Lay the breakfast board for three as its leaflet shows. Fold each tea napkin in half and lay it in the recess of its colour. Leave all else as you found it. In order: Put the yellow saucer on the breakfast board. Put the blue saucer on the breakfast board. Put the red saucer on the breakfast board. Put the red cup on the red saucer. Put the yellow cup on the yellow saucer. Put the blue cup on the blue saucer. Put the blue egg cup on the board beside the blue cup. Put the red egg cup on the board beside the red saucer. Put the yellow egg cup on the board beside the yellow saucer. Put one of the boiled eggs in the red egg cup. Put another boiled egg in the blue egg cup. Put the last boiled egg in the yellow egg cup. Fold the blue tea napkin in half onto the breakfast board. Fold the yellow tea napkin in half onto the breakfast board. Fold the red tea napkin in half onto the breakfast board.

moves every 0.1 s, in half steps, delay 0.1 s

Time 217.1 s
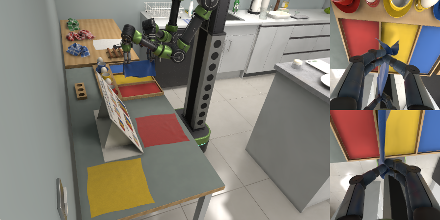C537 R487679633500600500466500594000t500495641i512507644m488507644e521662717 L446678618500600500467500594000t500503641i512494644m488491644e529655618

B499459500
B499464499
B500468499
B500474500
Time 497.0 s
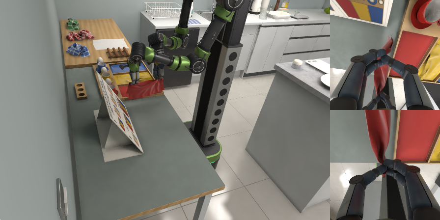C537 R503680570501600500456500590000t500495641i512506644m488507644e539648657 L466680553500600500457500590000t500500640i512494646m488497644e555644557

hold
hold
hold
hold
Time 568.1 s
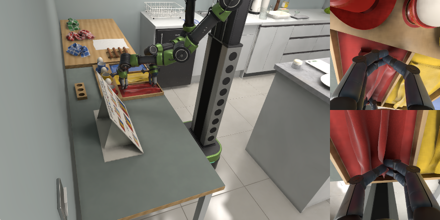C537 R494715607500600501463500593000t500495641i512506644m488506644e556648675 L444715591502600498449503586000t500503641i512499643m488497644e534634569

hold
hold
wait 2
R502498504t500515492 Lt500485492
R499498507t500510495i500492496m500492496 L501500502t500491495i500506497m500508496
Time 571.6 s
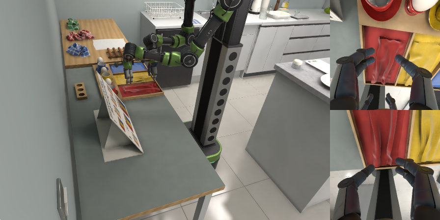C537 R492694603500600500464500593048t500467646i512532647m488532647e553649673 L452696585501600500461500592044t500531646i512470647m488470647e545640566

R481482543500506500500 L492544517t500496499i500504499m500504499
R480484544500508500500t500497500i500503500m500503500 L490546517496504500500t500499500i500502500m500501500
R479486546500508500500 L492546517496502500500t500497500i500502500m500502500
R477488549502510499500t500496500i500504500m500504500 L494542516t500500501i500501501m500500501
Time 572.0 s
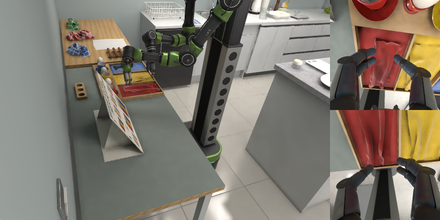C537 R489691610501600500468501595053t500464646i512535647m488535646e555649674 L451703588502600498462502593037t500528645i512473646m488473646e542639567

R474486550502510499500 L497540512497502499500t500498500i500501500m500502500
R470486552502512499500t500496500i500504500m500504500 L498536510t500501500m500501500
R464484553501514502500 L499534507
R458486553501514502500t500496500i500504500m500504500 L499532507500502500500t500501500
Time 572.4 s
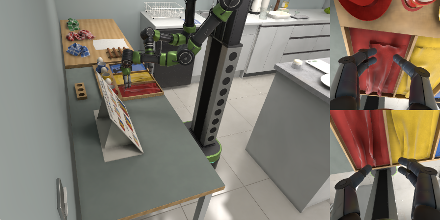C537 R484689618501600500474500597061t500460646i512538647m488538646e556649672 L449709590502600497463504593035t500527645i512474646m488474646e539637568

R456488554501516502500 L500528504
R455490552500516500500t500497500i500504500m500504500 L502522504
R457492551502516499500t500498500 L503518501
R460492548502514499500t500497500i500503500m500503500 L503514501
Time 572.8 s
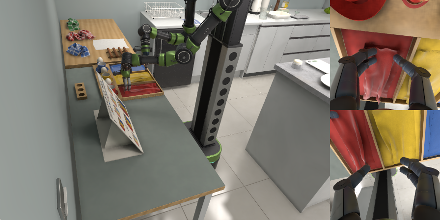C537 R477687627501600499483501598068t500457646i512542647m488542646e554649670 L449714591503600496464504593036t500527645i512474646m488474646e538636569

R461492547503514501500 L504510498
R463492546501512502500t500497500i500503500m500503500 L504506498t500503500i500496500m500496500
R463490544501512502500i500502500 L505504496
R463490540501512502500t500497500i500503500m500503500 L506504493t500506500i500495500m500495500
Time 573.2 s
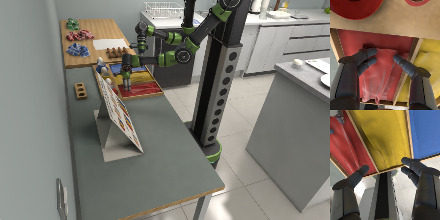C537 R470686635501600500490500600074t500454646i512545647m488545647e550649668 L449716591502600497464504593038t500528645i512473646m488473646e538636569

R462492538502512499500t500498500i500502500 L507504491t500508501i500496501m500496500
R462492538502512499500t500498500i500502500m500502500 L508504488500500500500t500509501i500496501m500496500
R462492538500510500500 L508504488t500511501i500495500m500495500
R465492535501510502500 L508504488500500500500t500510501
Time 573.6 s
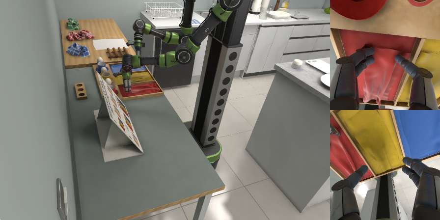C537 R464685641501600500497500600078t500452646i512547647m488547647e546649667 L450716590502600497464503593048t500533645i512468647m488468647e538637568

R475494524 L508504488t500512500i500494500m500494500
L507504491500500500500t500510500
R497498503 L507504491t500513500i500492500m500491500
L507504491t500511500i500495500
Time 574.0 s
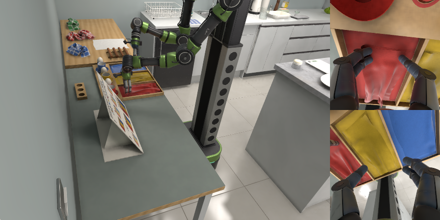C537 R459684645500600500501500600079t500451646i512547647m488547647e543649667 L450716588501600498464502593062t500542645i512463647m488463646e539637567

L506504493500500500500i500495500m500493500
Li500495500m500493500
L503498497t500506500i500494500m500492500
L504490498t500505500m500492500
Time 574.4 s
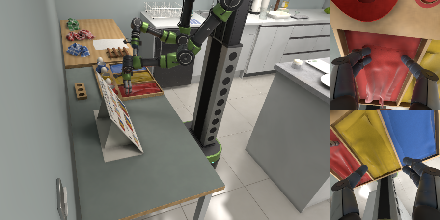C537 R459684645500600500501500600079t500451646i512547647m488547647e543649667 L450716587501600498464502593067t500546645i512461646m488462646e540638567

L506478498i500499500m500500501
L511468500500500500500t500490500i500508500m500508500
L522458501t500479499i500516499m500516499
L532452504t500471496i500522497m500522497
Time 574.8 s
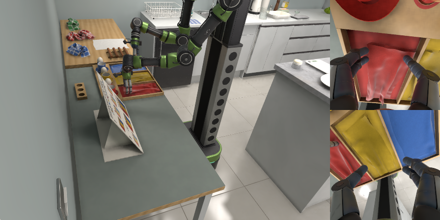C537 R459684645500600500501500600079t500451646i512547647m488547647e543649667 L451713587501600498464502593074t500549645i512458647m488457647e541638567

L548452510t500472493i500522495m500523495
L559452516t500500501i500500501m500501501
L566462522t500508503
L563470521t500511504
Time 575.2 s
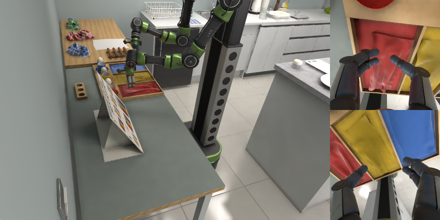C537 R459684645500600500501500600079t500451646i512547647m488547647e543649667 L459705589501600498464502593030t500524643i512477645m488477645e552643567

L546484515
hold
hold
L503498501502500499500
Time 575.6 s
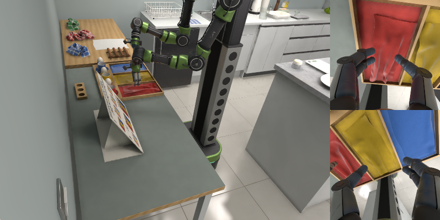C537 R459684645500600500501500600079t500451646i512547647m488547647e543649667 L465702591501600498464502593043t500531645i512471647m488470647e557645567

hold
L502498499
hold
L512500503t500501500i500499500m500499500
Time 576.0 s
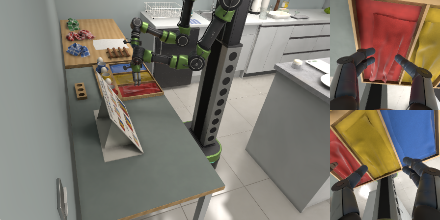C537 R459684645500600500501500600079t500451646i512547647m488547647e543649667 L465702591501600499464501593043t500531645i512471647m488470647e557645567

L530500513
L545500524
L555502526498500501500
L555504526i500499500
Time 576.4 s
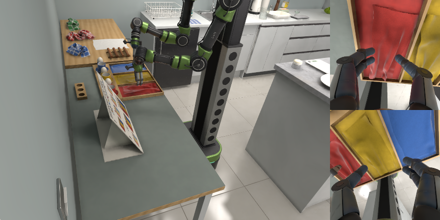C537 R459684645500600500501500600079t500451646i512547647m488547647e543649667 L471702594501600499464502593045t500532645i512470647m488470647e563646567

L557506526
L554506525
L553508523
L553510521499500498500
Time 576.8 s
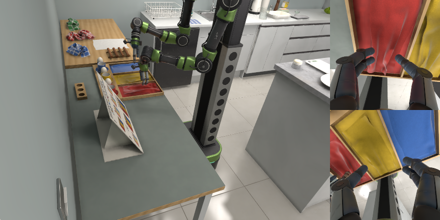C537 R459684645500600500501500600079t500451646i512547647m488547647e543649667 L479703598501600498464502593045t500532645i512469647m488470647e571648567

L554512520
L549514518t500499500i500501500
L546516515
L538518512498500501500t500498500i500502500m500502500
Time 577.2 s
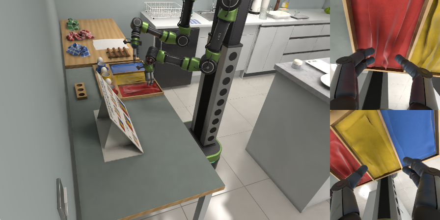C537 R459684645500600500501500600079t500451646i512547647m488547647e543649667 L488706601502600498464503593044t500531645i512470647m488470647e577649566

L530520509t500495499i500504499m500505499
L524520505t500498500i500501500m500502500
L518522501t500494499i500505499m500504499
L513520499499500498500t500500501i500500501m500500501
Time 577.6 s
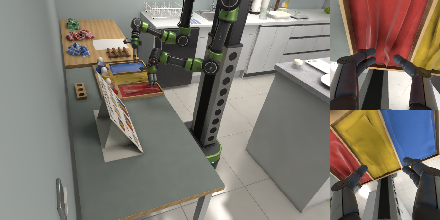C537 R459684645500600500501500600079t500451646i512547647m488547647e543649667 L492709603502600497464504593038t500527645i512472646m488473646e581649566

L507520497t500495499i500504499m500504499
L506516493t500498501i500502501m500502501
L505514491t500495499i500504499m500504499
L505514491t500490497i500508498m500508498
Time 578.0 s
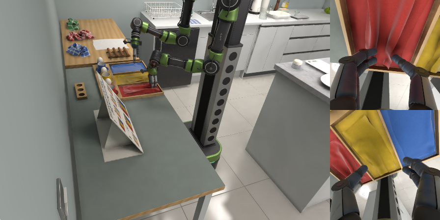C537 R459684645500600500501500600079t500451646i512547647m488547647e543649667 L493712602502600496464504593031t500524645i512475646m488476646e581649566

L506514493t500500501i500501500m500501500
L506514493t500493498i500506499m500506499
L504512494t500486495i500512497m500512497
L505510496t500478490i500517494m500518494
